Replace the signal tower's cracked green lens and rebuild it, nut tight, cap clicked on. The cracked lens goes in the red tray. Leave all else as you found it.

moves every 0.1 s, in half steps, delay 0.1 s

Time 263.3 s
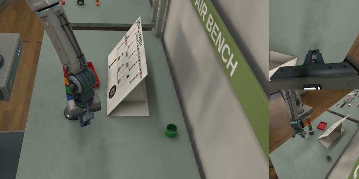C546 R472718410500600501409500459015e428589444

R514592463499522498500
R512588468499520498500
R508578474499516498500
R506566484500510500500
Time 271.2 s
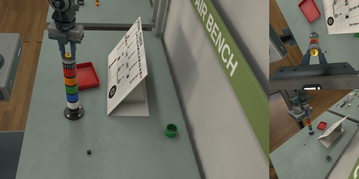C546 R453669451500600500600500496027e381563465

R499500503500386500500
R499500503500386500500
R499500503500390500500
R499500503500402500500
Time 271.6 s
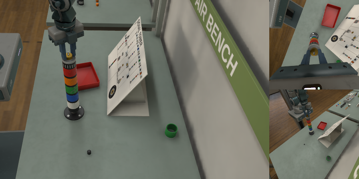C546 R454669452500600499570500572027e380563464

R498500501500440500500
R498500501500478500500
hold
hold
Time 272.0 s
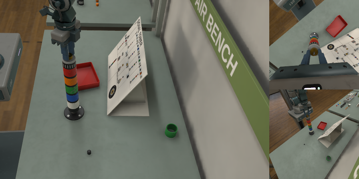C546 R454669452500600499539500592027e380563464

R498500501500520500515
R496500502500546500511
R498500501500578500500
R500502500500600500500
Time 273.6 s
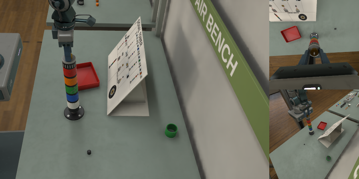C546 R453669452500600501503501400038e380563465

R500500500500612500500e502500510
R500502500500612500500
R501502502500614500500
R500500500500614500500
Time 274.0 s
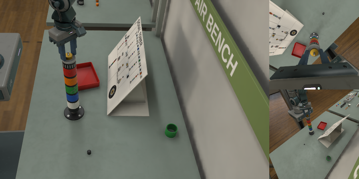C546 R453669452500600500429500430038e381563466

R500500500500614500500
R500500500500614500500
R500500500500614500500
R500500500500614500500
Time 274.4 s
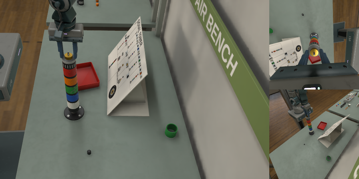C546 R454669453500600500400500506038e381563467

R500500500500612500500
R500500500500612500500
R500500500500614500500
R500500500500610500500
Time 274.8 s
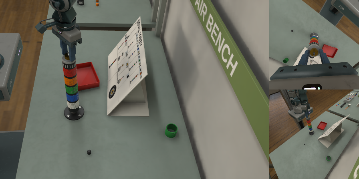C546 R454669452500600500437500578038e381563467

R500500500500588500500
R500500500500554500462
R500500500500490500500
R500500500500430500500
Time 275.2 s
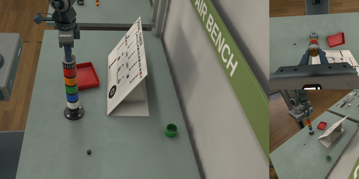C546 R454669452500600500485500599027e381563468

R500500500500398500500
R500500500500388500500
R500500500500386500500
R500500500500386500500
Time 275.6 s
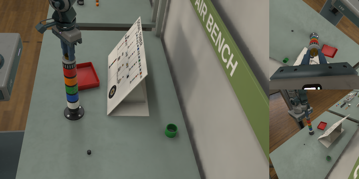C546 R454669452500600500422500563026e381563467

R500500500500386500500
R500500500500386500500
R500500500500386500500
R500500500500386500500
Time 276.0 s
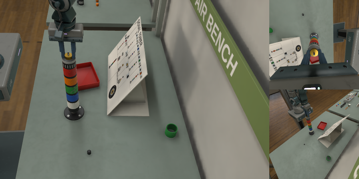C546 R453669452500600500401500484026e381563466

R500500500500388500500
R500500500500388500500
R500500500500386500500
R500500500500386500500
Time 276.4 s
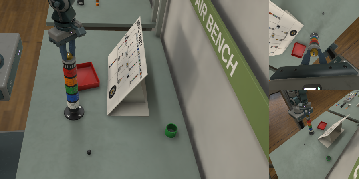C546 R453669452500600500445500417026e381563466

R500498500500386500500
R501498502500386500500
R501498502500386500500
R501498502500386500500
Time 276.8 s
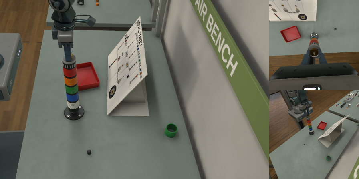C546 R453669452500600500525500403026e381562465

R501498502500386500500
R501498502500386500500
R500498504500386500500
R500498504500386500500
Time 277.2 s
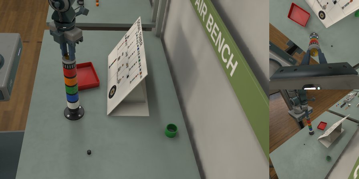C546 R453669452500600500588500453026e381562465

R499498503500386500500
R499498503500386500500
R499498503500386500500
R499498503500388500500
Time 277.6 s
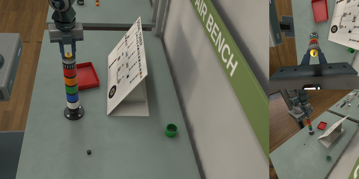C546 R453669452500600500594500534026e380562464

R499498503500390500500
R499498503500402500500
R499498503500438500500
R500498500
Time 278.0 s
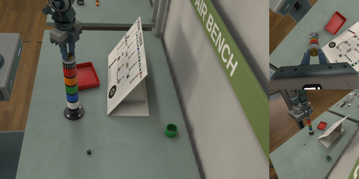C546 R454669452500600500546500589026e380562464

hold
hold
R498498501500542500515
R498498501500584500512
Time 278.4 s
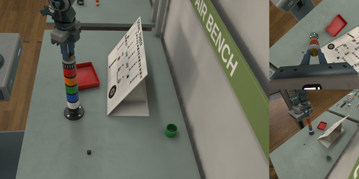C546 R454669452500600500545500589029e380562464

R500500500500606500500
R500502500500612500500
R500502500500614500500
R500500500500614500500
